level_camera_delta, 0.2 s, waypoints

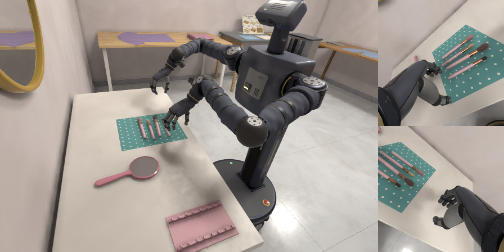R -122 490 1026, 2 100 -5, -91 0 -41, 39, tips 15 20 125, 21 74 125, 4 74 126, -12 75 122, -27 77 109. L -14 510 743, -1 100 1, 93 0 37, 71, tips 15 -5 124, 21 -88 125, 4 -94 125, -12 -94 122, -27 -77 109. Base. Camera 1382, 4 57 82, 100 -8 0

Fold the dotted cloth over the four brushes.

R513512470500500500501t499500500i500500500r500500500l500500500 L505509497501501501477t500486500i500512500m500512500r500511500l500500500 B500500500
